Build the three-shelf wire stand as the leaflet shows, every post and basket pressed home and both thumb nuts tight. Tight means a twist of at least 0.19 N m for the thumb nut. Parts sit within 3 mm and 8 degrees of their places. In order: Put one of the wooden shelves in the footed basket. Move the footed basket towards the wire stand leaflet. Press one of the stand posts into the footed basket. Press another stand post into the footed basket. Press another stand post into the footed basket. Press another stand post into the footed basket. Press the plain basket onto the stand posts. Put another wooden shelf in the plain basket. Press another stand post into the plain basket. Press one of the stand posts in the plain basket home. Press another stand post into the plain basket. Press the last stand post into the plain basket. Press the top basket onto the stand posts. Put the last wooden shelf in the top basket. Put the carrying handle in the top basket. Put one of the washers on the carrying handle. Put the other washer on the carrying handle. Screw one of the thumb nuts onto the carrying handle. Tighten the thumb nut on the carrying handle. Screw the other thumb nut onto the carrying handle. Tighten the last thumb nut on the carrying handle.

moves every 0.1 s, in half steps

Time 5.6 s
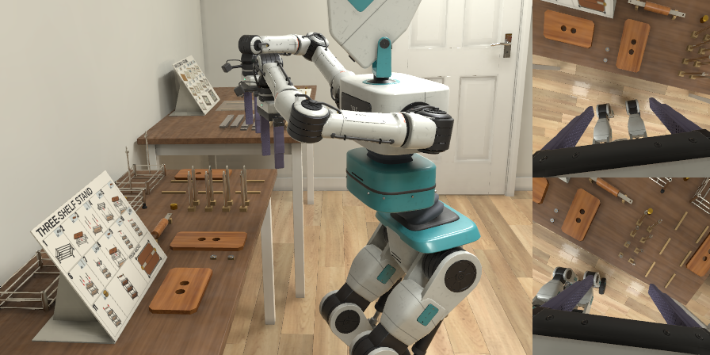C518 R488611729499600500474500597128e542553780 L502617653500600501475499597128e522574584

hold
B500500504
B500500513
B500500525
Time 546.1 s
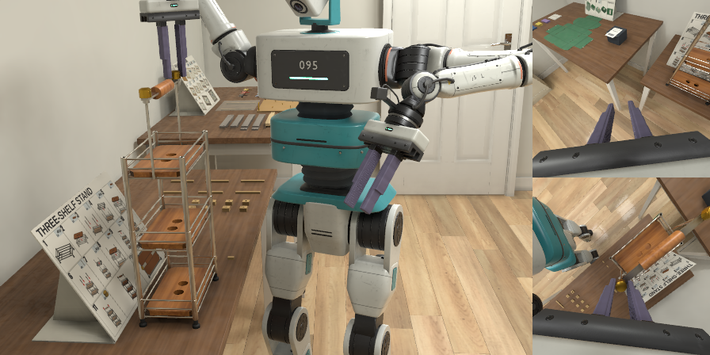C518 R446549602500600499418499443037e445484678 L541602517448577462441500581032e648543559

hold
hold
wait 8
R500500500500490500500
R500500500500466500500
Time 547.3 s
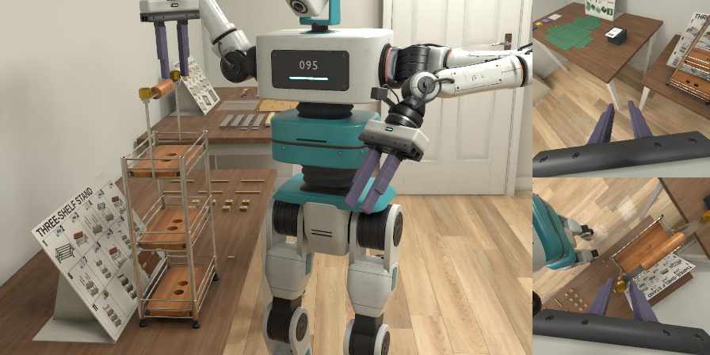C518 R446549602500600499422499438038e444484678 L541602517448577462441500581032e648543559

R500500500500448500500
R500500500500440500500
R499500502500438500500
R498500499500438500500
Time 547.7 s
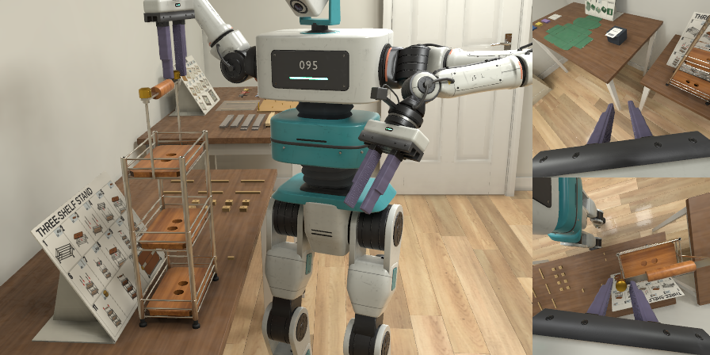C518 R446549602500600499457499410038e439488677 L541602517448577463441500581032e648543559

R500500500500438500500
R500500500500440500500
R500500500500440500500
R500500500500438500500
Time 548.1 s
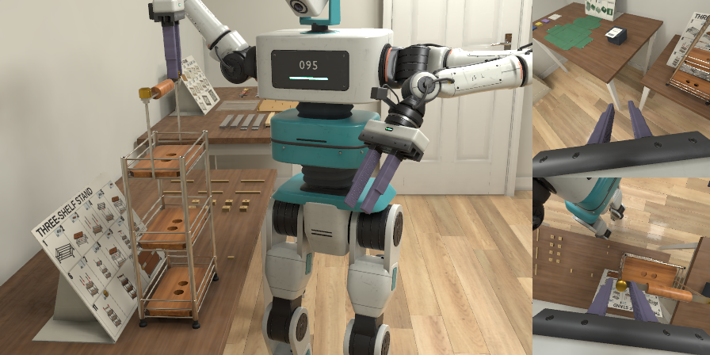C518 R446549602501600499502499400038e434491676 L541602517448577462441500581032e648543559

R500500500500438500500
R500502500500440500500
R500500500500440500500
R500500500500438500500
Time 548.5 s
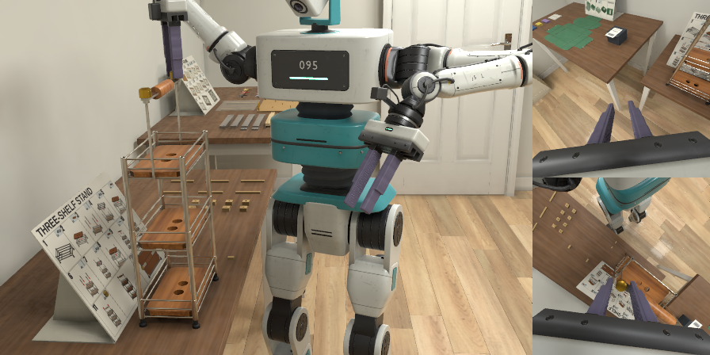C518 R446549602501600500546499411038e430494675 L541602517448577462441500581032e648543559

R500500500500438500500
R502500501500440500500
R500500500500440500500
R499500502500438500500
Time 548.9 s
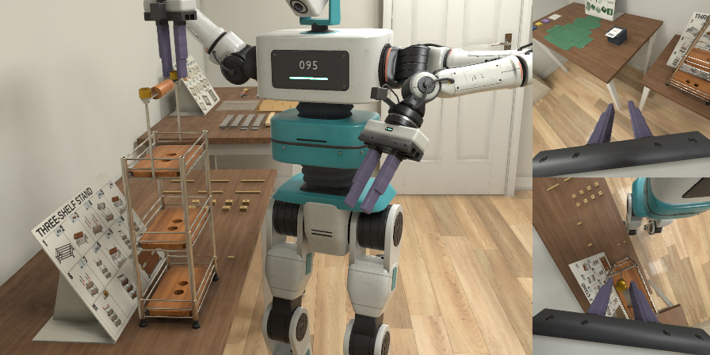C518 R446549602501600500581500442038e427497674 L541602517448577462441500581032e648543559

R500500500500438500500
R500500500500440500500
R500500500500440500500
R500500500500438500500
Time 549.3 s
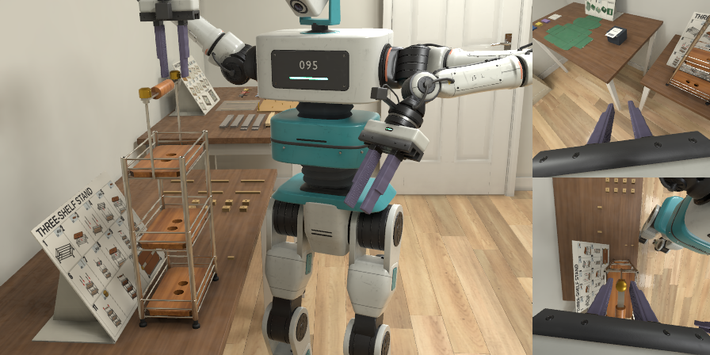C518 R446549603500600500599500484038e424500673 L541602517448577462441500581032e648543559

R501500498500438500500
R501500498500438500500
R500502500500440500500
R500500500500440500500
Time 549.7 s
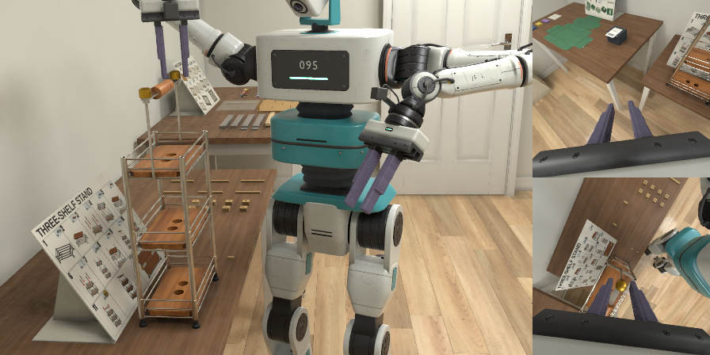C518 R446549603500600500595500530038e422502671 L541602517448577462441500581032e648543559

R500500500500438500500
R500500500500448500500
R500500500500472500500
hold
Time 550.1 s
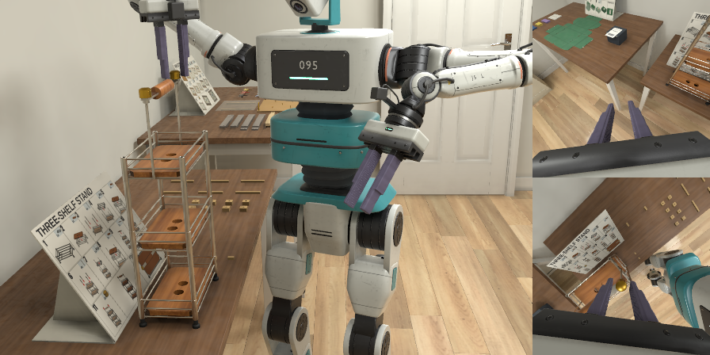C518 R446549603500600500582500558038e421503670 L541602517448577462441500581032e648543559

hold
hold
R499500502
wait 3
R500500500500500500497
hold
hold
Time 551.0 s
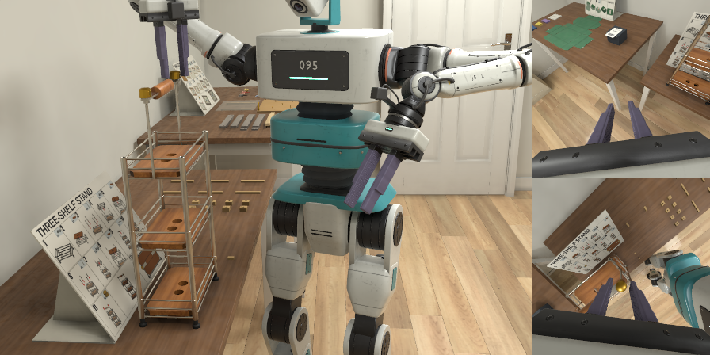C518 R446549603500600500582500557038e421504670 L541602517448577462441500581032e648543559

hold
R500500500500500500497
hold
R500500500500500500497
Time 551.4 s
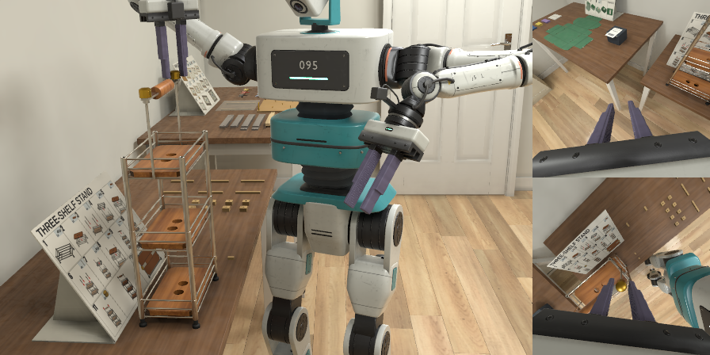C518 R446549603500600500582500557033e421504670 L541602517448577462441500581032e648543559

hold
R500500500500500500497
hold
R500500500500500500497
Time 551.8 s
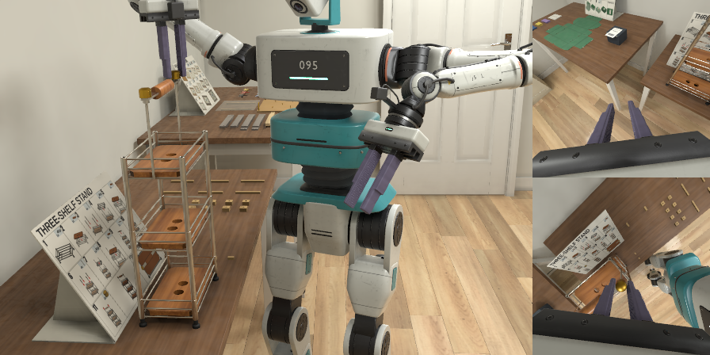C518 R446549603500600500582500557027e421504670 L541602517448577462441500581032e648543559

hold
R500500500500500500497
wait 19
R500500500500512500500
R500500500500544500500
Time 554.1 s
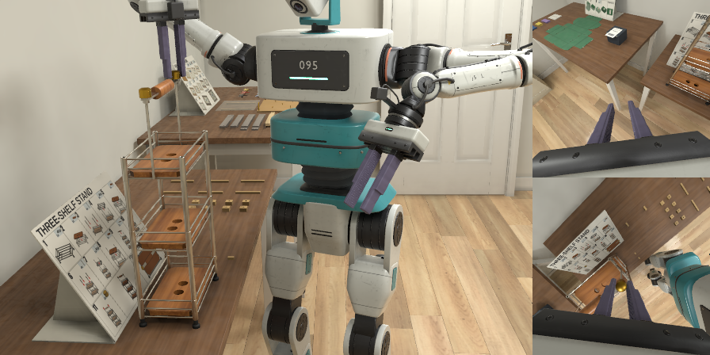C518 R446549603500600500584500554024e421503671 L541602517448577462441500581032e648543559

R503500499500568500500
R503500499500578500500
R500500500501580498500
R501500498500580500500
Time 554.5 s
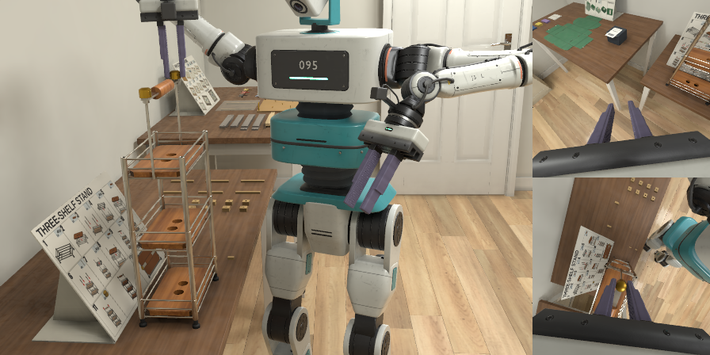C518 R446549603501600500600499502025e424499673 L540602517448577462441500581032e648543559

R501500498500578500500
R501500498500578500500
R500500500500580500500
R500500500500580500500
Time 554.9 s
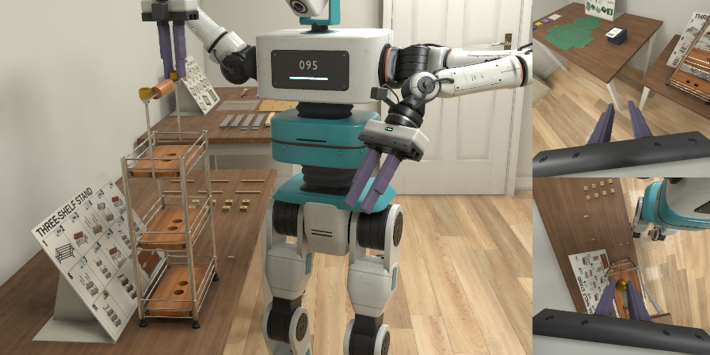C518 R446549603501600500584499445024e429495675 L541602517448577462441500581032e648543559

R500500500500578500500
R500500500500578500500
R500500500500580500500
R500500500500580500500
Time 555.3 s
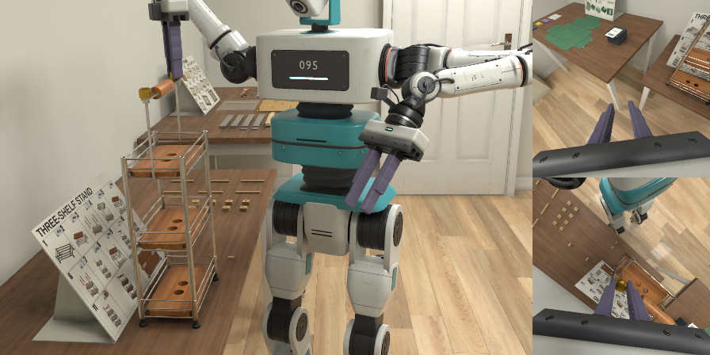C518 R446549602501600499538499408024e436490677 L541602517448577462441500581032e648543559

R500500500500578500500
R500500500502578501500
R500500500502580501500
R500500500500580500500
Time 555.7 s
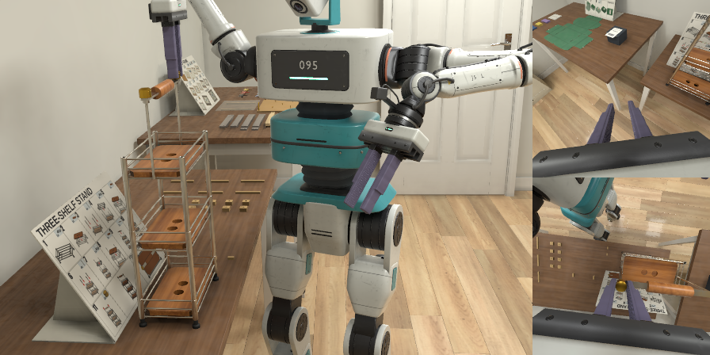C518 R446549602501600499479500402025e444484678 L541602517448577462441500581032e648543559

R500500500500578500500
R500500500500578500500
R500500500502580501500
R500500500502568501500
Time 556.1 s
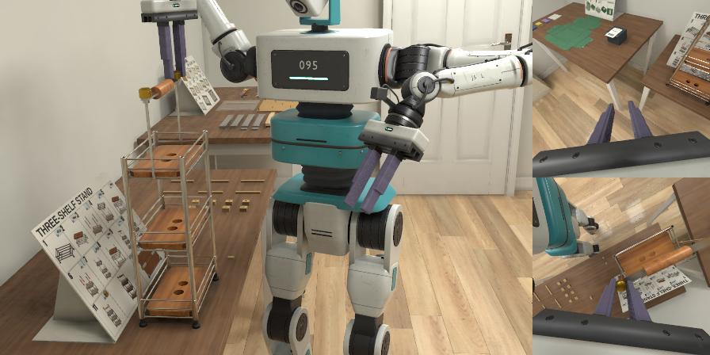C518 R446549602500600499428499431025e445484678 L541602517448577462441500581032e648543559

R500500500500536500500
hold
hold
R500500500500500500514e488506500
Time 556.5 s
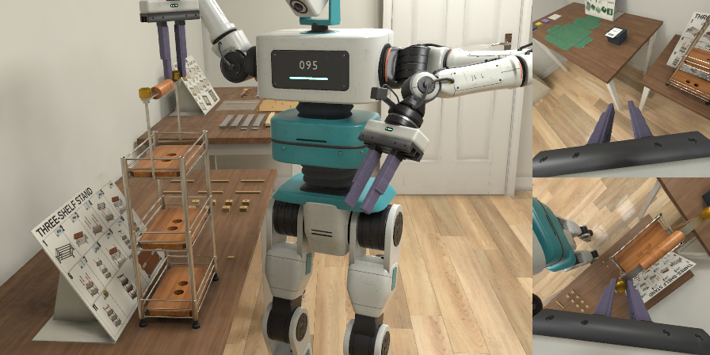C518 R446549602500600499418499443024e445484678 L541602517448577462441500581032e648543559

hold
hold
hold
hold
